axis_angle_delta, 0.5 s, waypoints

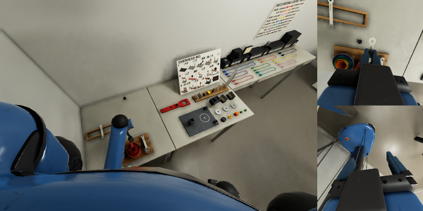R 122 -216 174, 0 0 -100, 0 -100 0, 94. L 358 280 154, 22 16 -96, 57 -82 -1, 12. Base. Head 12 58. Camera 97 14 927, 52 11 -85, 21 -98 0

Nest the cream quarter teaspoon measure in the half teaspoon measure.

right position: 0.0 0.0 0.0
left position: -2.9 -10.4 -2.5; rotation: -0.97 0.12 -0.22 0.5; gripper: 0.7
base: 0.0 0.0 0.0
